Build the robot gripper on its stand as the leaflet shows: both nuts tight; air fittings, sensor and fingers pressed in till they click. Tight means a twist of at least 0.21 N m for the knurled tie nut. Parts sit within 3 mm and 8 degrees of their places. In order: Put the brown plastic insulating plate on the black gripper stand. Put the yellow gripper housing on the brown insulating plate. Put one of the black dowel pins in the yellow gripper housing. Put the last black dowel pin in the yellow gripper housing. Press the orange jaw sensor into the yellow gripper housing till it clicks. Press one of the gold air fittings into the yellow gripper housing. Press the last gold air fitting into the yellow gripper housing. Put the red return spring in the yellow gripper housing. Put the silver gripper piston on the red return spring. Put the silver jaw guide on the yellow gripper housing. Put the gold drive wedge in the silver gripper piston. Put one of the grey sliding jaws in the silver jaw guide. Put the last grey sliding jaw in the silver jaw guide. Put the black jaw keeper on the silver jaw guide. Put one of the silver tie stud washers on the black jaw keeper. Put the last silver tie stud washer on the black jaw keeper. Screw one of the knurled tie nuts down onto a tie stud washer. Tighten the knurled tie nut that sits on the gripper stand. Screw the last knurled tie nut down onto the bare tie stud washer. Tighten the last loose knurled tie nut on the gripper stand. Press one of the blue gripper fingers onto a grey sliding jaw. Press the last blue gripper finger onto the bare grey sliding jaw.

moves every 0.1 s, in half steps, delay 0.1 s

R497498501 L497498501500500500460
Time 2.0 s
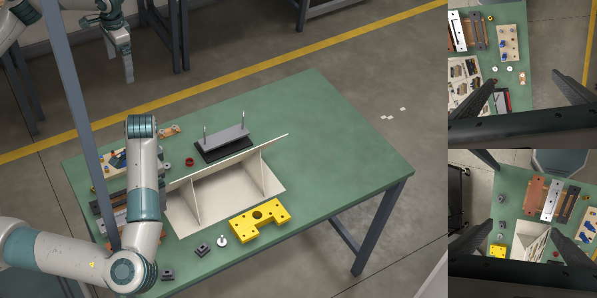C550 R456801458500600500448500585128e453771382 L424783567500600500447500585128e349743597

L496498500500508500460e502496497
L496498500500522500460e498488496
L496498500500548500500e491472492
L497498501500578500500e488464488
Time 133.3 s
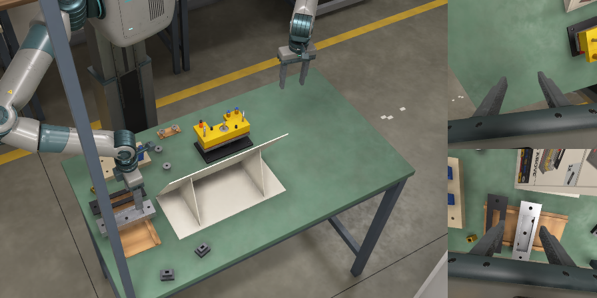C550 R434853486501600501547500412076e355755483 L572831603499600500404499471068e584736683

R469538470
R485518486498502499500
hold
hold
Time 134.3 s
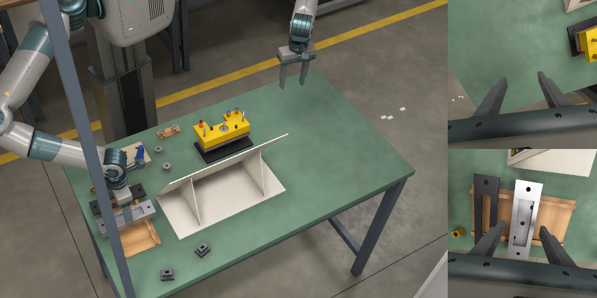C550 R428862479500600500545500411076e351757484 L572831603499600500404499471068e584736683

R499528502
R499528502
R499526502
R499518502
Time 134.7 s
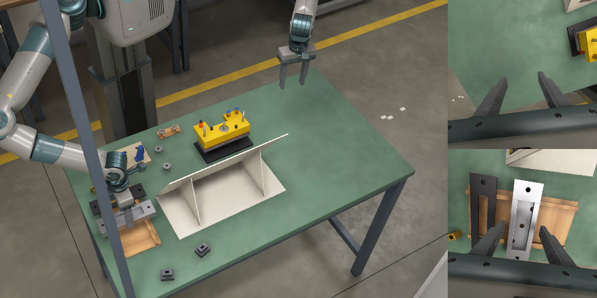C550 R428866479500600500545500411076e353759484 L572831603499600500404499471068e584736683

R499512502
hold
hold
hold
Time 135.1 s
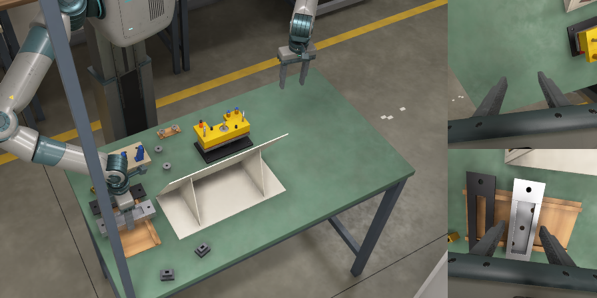C550 R428869479500600500545500411076e353761484 L572831603499600500404499471068e584736683

R499498502499500502460
R499498502499500502460
R499498502500500500460
R500498500500500500490
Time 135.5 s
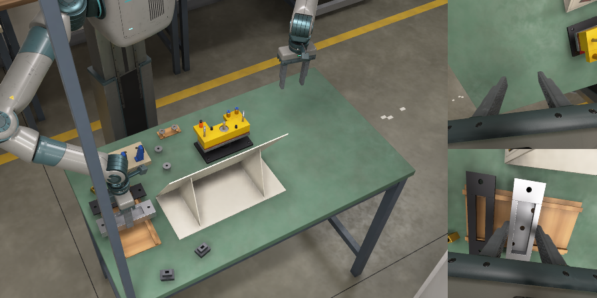C550 R428869479500600500545500411055e354761484 L572831603499600500404499471068e584736683

R500498500500500500490
R500498500500500500490
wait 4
R499482502
R499464502e498480496
R499430502e489464496
R499406502
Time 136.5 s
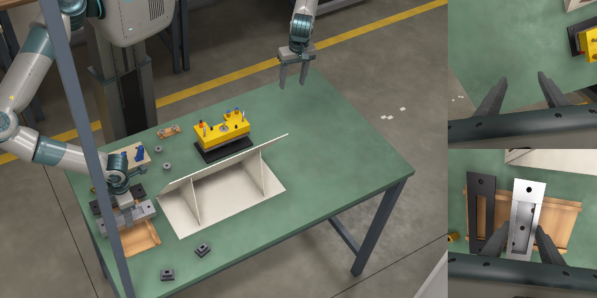C550 R428867479500600500545500411056e353760484 L572832603499600500404499471068e584736683

R498404503
R498422503
R499452502
R499476502
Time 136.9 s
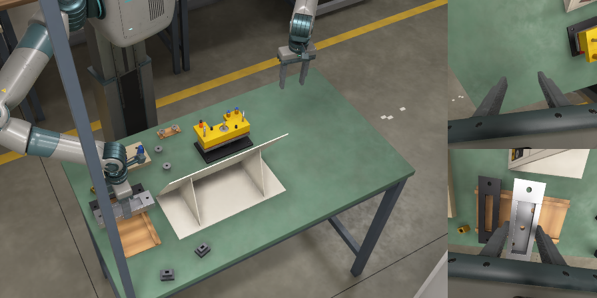C550 R428854479500600500545500411056e350753484 L572831603499600500404499471068e584736683

hold
hold
hold
hold
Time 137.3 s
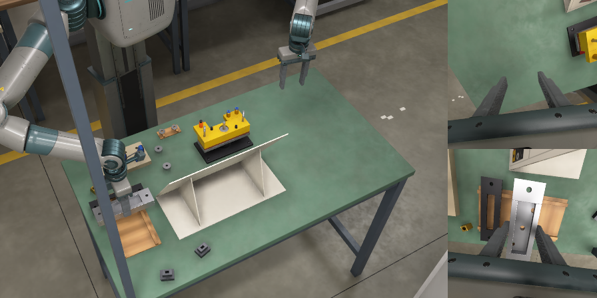C550 R428851479500600500545500411056e349752484 L572831603499600500404499471068e584736683

hold
hold
R501494503
hold
hold
R501494503
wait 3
R501480505
R505460508
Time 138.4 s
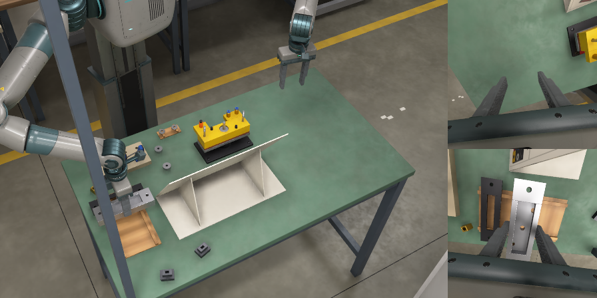C550 R429851479500600500545500411056e349752484 L572831603499600500404499471068e584736683

R511424513
R515394521
R526370530e508454491
R538368546e523454486
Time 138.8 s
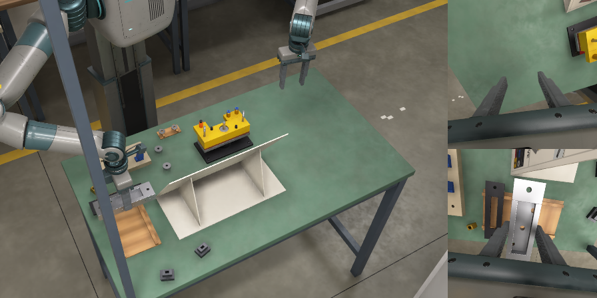C550 R430842481500600500545500411056e349749484 L572831603499600500404499471068e584736683

R565402571e561474476
R587446596500498500500e600496469
R605484614e630512466
R612500620e650522471
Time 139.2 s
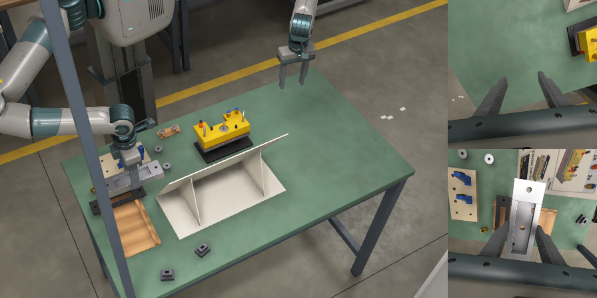C550 R439826491500600500545500411056e356744481 L572831603499600500404499471068e584736683

R612504625e659526479
R610506624e665528489
R609504626501498498500
R608506623
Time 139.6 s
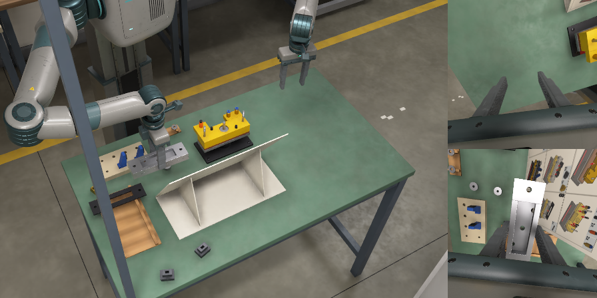C550 R458827510499600499545500411056e381748476 L572832603499600500404499471068e584736683

R610506624501498498500
R611506622
R611506622e669524545
R611506622501498498500
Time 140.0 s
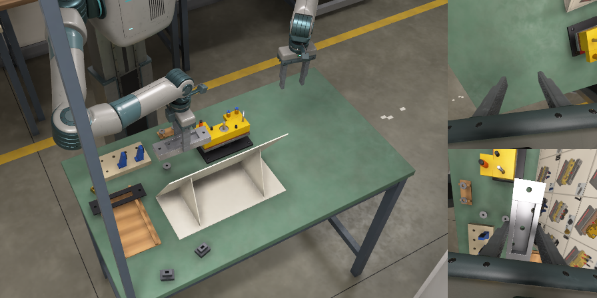C550 R476829530499600500546500411056e409754479 L572832603499600500404499471068e584736683

R608506623
R607506622
R601508616
R592512604501498498500
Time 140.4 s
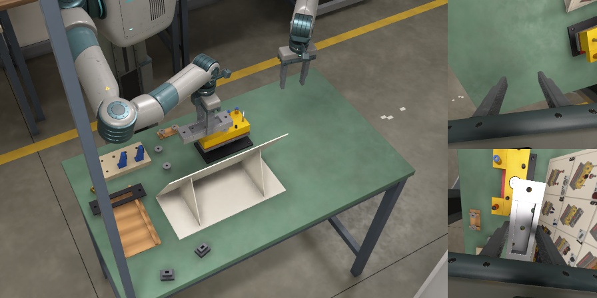C550 R495831550499600500547500412056e436758490 L573832603499600500404499471068e584736683

R570512581
R549510555
R525506529
R509500512
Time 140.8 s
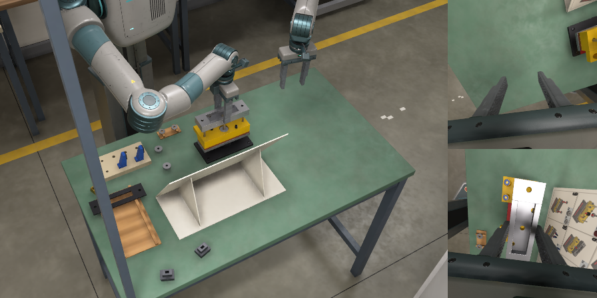C550 R508834565499600500547500412056e453761501 L573832603499600500404499471068e584736683

hold
hold
hold
hold
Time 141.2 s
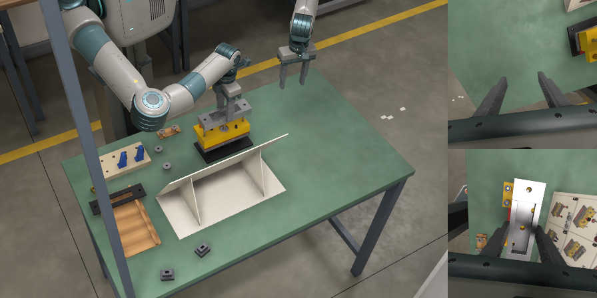C550 R510834567500600500547500412056e454762503 L572831603499600500404499471068e584736683

hold
R496494500
R494494499
hold
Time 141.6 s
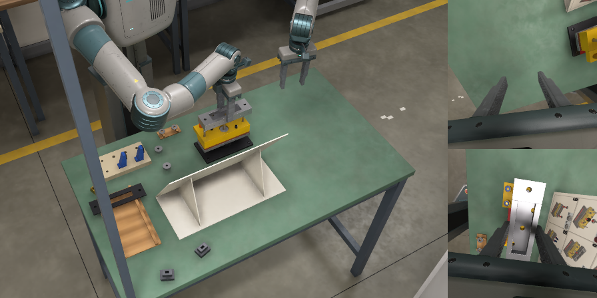C550 R510834567500600500547500412056e454762503 L573832603499600500404499471068e584736683

hold
hold
R496496500498500499500
R495498497
R494502499
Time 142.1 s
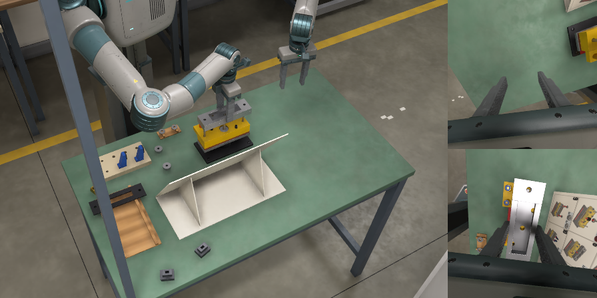C550 R510834567500600500547500412056e454762503 L572832603499600500404499471068e584736683

R496504500
R496508500
R497508501
R496512500
